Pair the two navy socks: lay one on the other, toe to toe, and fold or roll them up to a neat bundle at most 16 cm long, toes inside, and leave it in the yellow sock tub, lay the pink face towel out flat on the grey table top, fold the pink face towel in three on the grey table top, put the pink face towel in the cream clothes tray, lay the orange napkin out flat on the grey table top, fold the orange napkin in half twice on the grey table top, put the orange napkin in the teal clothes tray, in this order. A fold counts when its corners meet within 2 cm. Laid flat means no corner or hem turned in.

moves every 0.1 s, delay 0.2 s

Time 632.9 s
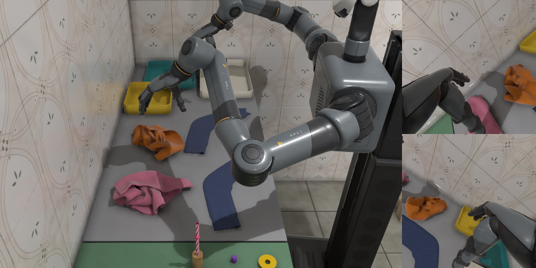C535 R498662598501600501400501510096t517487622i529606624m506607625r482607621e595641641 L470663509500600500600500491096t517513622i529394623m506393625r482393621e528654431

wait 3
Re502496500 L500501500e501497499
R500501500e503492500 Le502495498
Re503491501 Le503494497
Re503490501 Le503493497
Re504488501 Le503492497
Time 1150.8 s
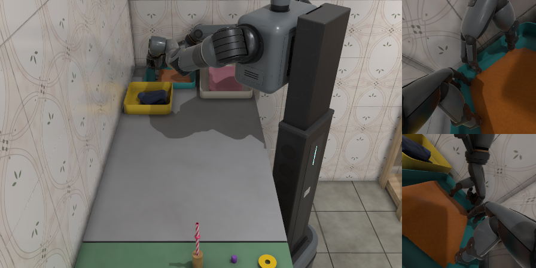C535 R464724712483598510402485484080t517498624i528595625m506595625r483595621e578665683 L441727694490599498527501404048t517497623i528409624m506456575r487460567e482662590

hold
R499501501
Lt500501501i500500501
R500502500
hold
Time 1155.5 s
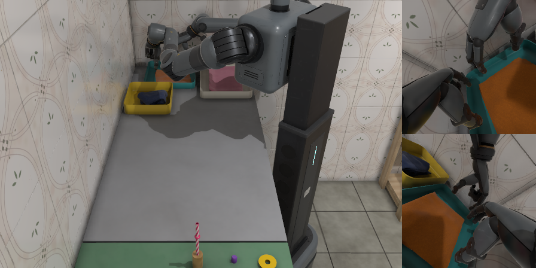C535 R467711708484598511402485484080t517499624i528595625m506595625r483595621e584662686 L441711691490599496527499404048t517497623i527410625m506456575r487460567e475664583

hold
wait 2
R500499499500499499500 L500499499
R500498498501497497500 L501498498
R500497497501495495500 L501497496500501500500
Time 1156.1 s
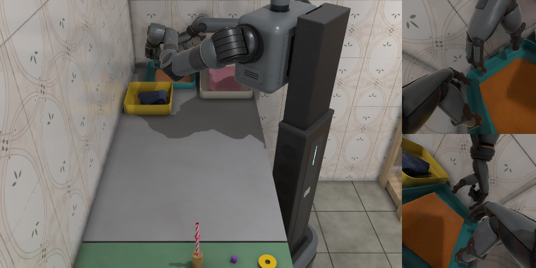C535 R467711708484598511402486483080t517499624i528595625m506595625r483595621e584662686 L441711690490599496527499404048t517497623i527410625m506456575r487460567e475664582

R501497496501494493500 L501496495
R501497495502492491500 L501495494501501499500
R501496494503491490500 L502494493501501499500
R501495494503490489500 L502494492500501499500
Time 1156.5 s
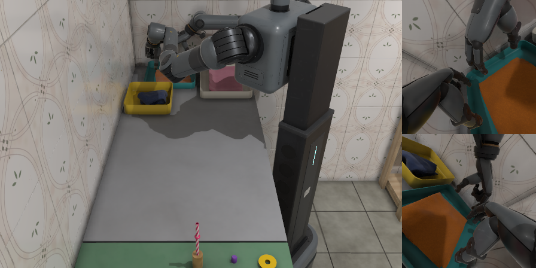C535 R467710707493599512403496475080t517499624i528595625m506595625r483595621e580659687 L441710689491600497526500403048t517497623i527410625m506456575r487460567e473665580

R502496494502489489500 L502495492500502499500
R502496495502488489500 L501494493501502499500
R502498496503488488500 L502494493
R502499497503488490500 L502494493500501498500
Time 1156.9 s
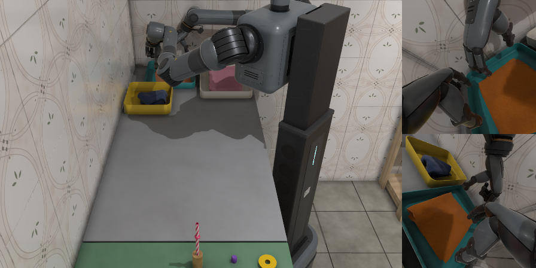C535 R469708704508598517411515457080t517499624i528595625m506595625r483595621e573654687 L442707685492600499523500403048t517497623i527410625m506456575r487460567e472667576

R503500498502487492500 L500494493
R504500498502486494500 L501493493500501499500
R504500499502485495500 L502494493500501499500
R504501499502484495500 L501494493500501499500
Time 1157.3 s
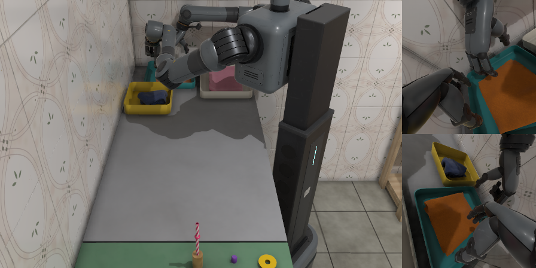C535 R470708703515596522421525443080t517499624i528595625m506595625r483595621e566651686 L443705682494600499522500403048t517497623i527410625m506456575r487460567e470668573

R504500499502484495500 L500494494500501499500
R504501498502485495500 L500495494500501499500
R504501498502485495500 L501495493500501499500
R504501499502485494500 L501495493500501499500
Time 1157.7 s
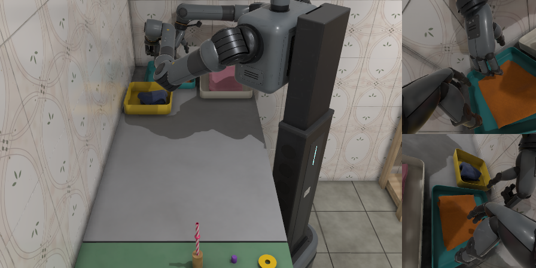C535 R472709703516595528439532428080t517499624i528595625m506595625r483595621e561649685 L443702680495600499521500402048t517497623i527410625m506456575r487460567e469668570

R504501499502485495500 L501496494500501499500
R503501499501484497500 L501497495500501499500
R504502500500484498500 L500496496
R504502501500484499500 L500496497500500499500
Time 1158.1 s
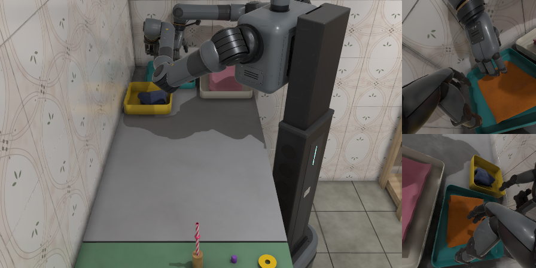C535 R474709703514593535462537415080t517499624i528595625m506595625r483595621e557648683 L443700677496600499519500402048t517497623i527410625m506456575r487460567e468669568

R504502501500484499500 L500497497
R504503503500484500500 L501497496500501499500
R504504504500484500500 L501497495500501499500
R504504505500484500500 L501498496
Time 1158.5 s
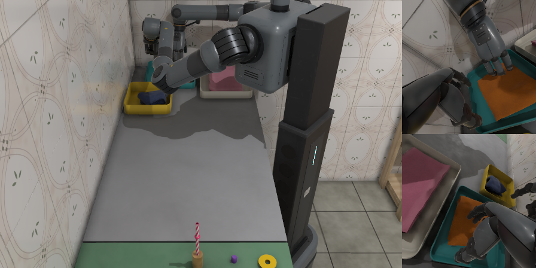C535 R475710704507593537481538409080t517499624i528595625m506595625r483595621e555647683 L444699676497600500519500402048t517497623i527410625m506456575r487460567e467669566

R504504505499484500500e496496499 L501498497500500499500
R504504505499484500500 L500498497
R504504506500485500500 L500499498500501499500
R503503505500488500500 L500499498
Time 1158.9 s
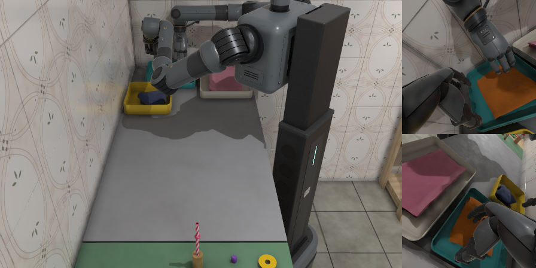C535 R477712706498593537504537407080t517499624i528595625m506595625r483595621e554646682 L444698674499600500519500402048t517497623i527410625m506456575r487460567e467669565

R503503504500490500500 L500499498500500499500
R502502503500492500500
R502502502500495500500 L500500499
hold
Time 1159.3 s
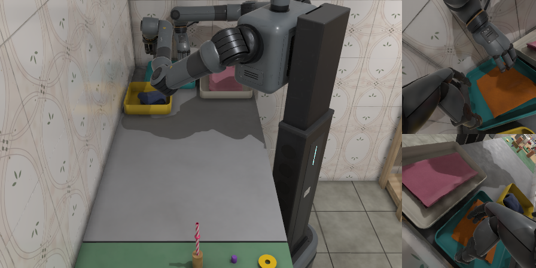C535 R478714708491593535519536409080t517499624i528595625m506595625r483595621e553646681 L444698673500600500518500402048t517497623i527410625m506456575r487460567e467669565

R501500501500499500500
hold
hold
R499500499500502500500t500497500i500502500m500503500r500503500 L502500499t500503500i500497500
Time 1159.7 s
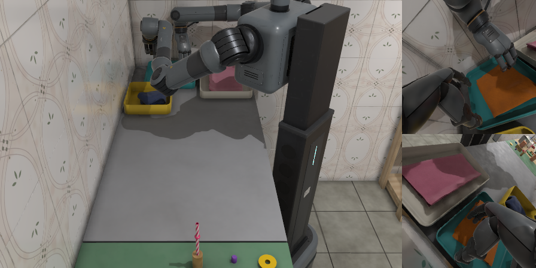C535 R478714708490593535521536409080t517499624i528595625m506595625r483595621e553646681 L444698673500600500518500402048t517497623i527410625m506456575r487460567e467670565

R499499498500504499500 L503500499t500509500i501492500
R499498497500505499500t500498500i500502500r500502500 L503500499t500513499i501488499
R499498497501507500500 L503499499500501500500i501490499
R499498496501509500500 L505499499
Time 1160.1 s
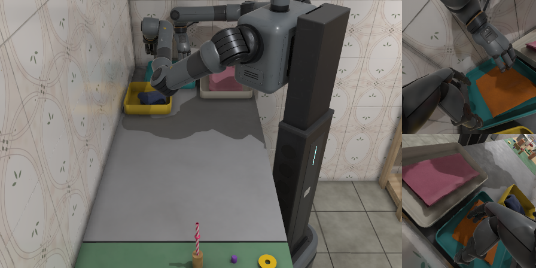C535 R477713708493593536517536408085t517496624i528597625m506597625r483598621e553646681 L445698673500600500518500402060t517506623i528402625m506456575r487460567e467670564

R498498496500510500500 L506499499
R496497495500511500500 L507499498
R496496494500513500500 L508499498500501500500
R496496494500514500500 L509500498e498499497
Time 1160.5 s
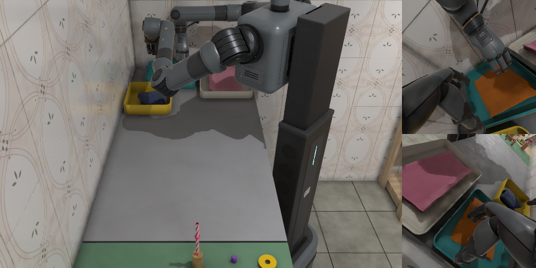C535 R476712706499593537501537407085t517496624i528597625m506598625r483598621e554647682 L448698672500600500517500401068t517511622i529397624m506456575r487460567e467671563

R497496495500514500500 L509499498499501500500
R497497496501514500500 L509499498
R497497496501514500500 L509500498500501499500
R497497497500514500500 L510500498
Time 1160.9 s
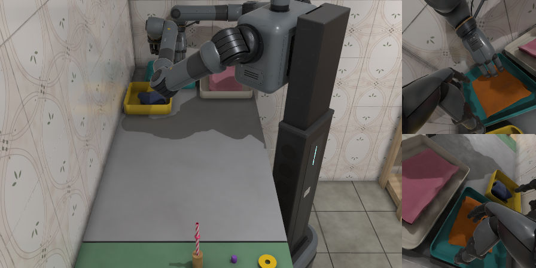C535 R475711703508593537482538409085t517496624i528597625m506598625r483598621e555647682 L451698672500600499516499401068t517511622i529397624m506456575r487460567e467671562

R497498498500514500500 L510500497
R496498499500514500500 L511500497499501500500
R496498500500514501500e502498502 L511500498
R496498500500513502500 L511500499499501500500
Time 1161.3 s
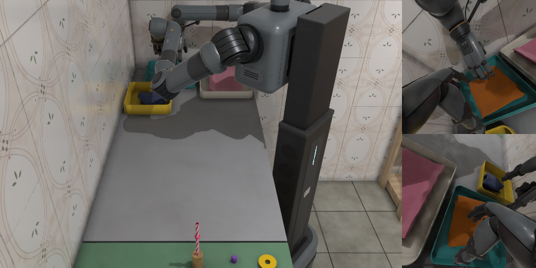C535 R474710703515593535465538414085t517496624i528597625m506598625r483598621e555647682 L455698671500600499515499401068t517511622i529397624m506456575r487460567e468672561

R497498501499513503500 L511500498
R497499501498513504500 L512500498499501500500
R497498501498513505500 L512501497499502500500
R497499501499513505500 L512501497
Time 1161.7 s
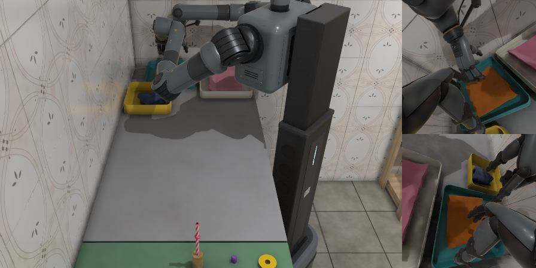C535 R472709703517594530445534424085t517496624i528597625m506598625r483598621e558648684 L461698670500600497513497401068t517511622i529397624m506456575r487460567e468673561

R497499501499513504500 L512502497499501499500
R496499501498513504500 L513501498499501499500
R496499502498513505500 L512502498499501500500
R497499502499513505500 L512503498499501500500
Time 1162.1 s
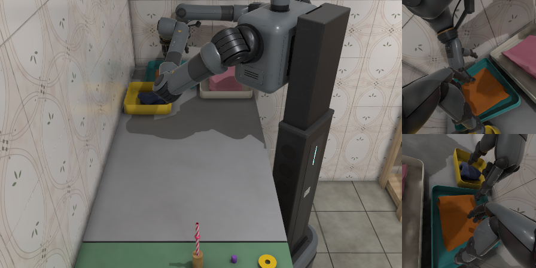C535 R470709703517596524429529436085t517496624i528597625m506598625r483598621e562649685 L466698669501600496511496401068t517511622i529397624m506456575r487460567e469674560

R498500501499513504500 L513504497499502500500
R499500501498513505500 L513503497
R499500501498513506500 L512503497499501500500
R499501502498512507500e516504504 L513505496499501500500
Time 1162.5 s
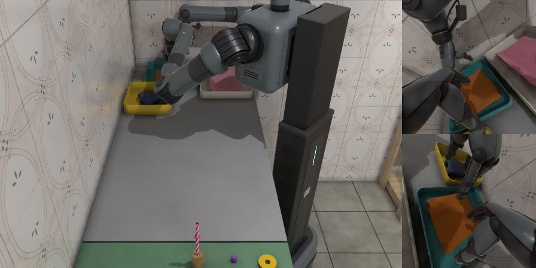C535 R469709704515597519417523449085t517496624i528597625m506598625r483598621e566652686 L471700668500600495509495401068t517511622i529397624m506456575r487460567e471676560

R500503503498510508500 L514507496499502500500
R500505504498510509500 L515509495499502500500
R500507505498510510500 L515511494499502500500
R501509505498510510500 L514513494
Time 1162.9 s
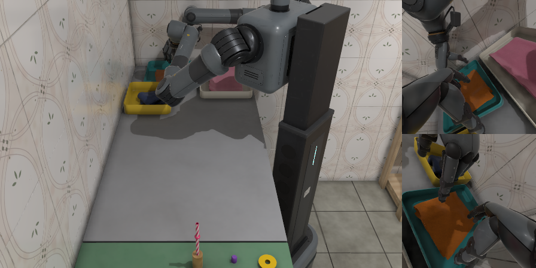C535 R469710705506599515408511463085t517496624i528597625m506598625r483598621e573654688 L477702666500600494507494400068t517511622i529397624m506456575r487460567e472678559

R502510505498510510500 L513514495499501499500
R501511504498510509500 L511515497499502499500
R501512503498510509500 L509516498499502500500
R501513503499508507500 L505517499
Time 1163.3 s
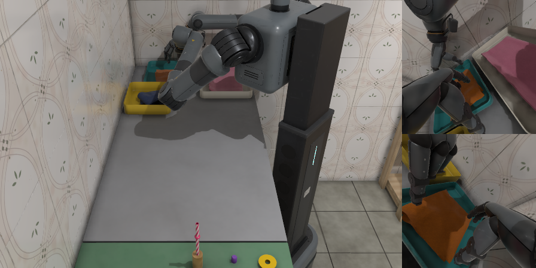C535 R469714707494599511403497477085t517496624i528597625m506598625r483598621e581660687 L482709664501600492505492400068t517511622i529397624m506456575r487460567e474680557

R501513502500506506500 L502518499
R501511501500504504500 L500518499
R502511501499503503500 L500518499
R501509501 L500515500
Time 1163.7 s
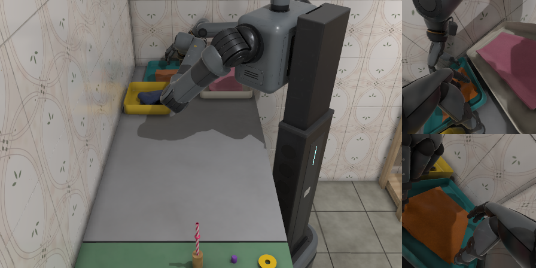C535 R469719708486598511402488487085t517496624i528597625m506598625r483598621e585664685 L483716664501600492504492400068t517511622i529397624m506456575r487460567e476682556

R501508501500501502500 L500511500
L500506500
hold
hold
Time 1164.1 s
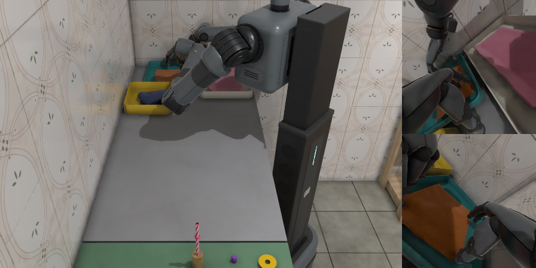C535 R469723708484598511402485489085t517496624i528597625m506598625r483598621e586666684 L484721664501600492504492400068t517511622i529397624m506456575r487460567e477684555

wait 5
R500501500 L500501500
R499502499 L500503500
R499502499 L500504501
R499502499 L500504501
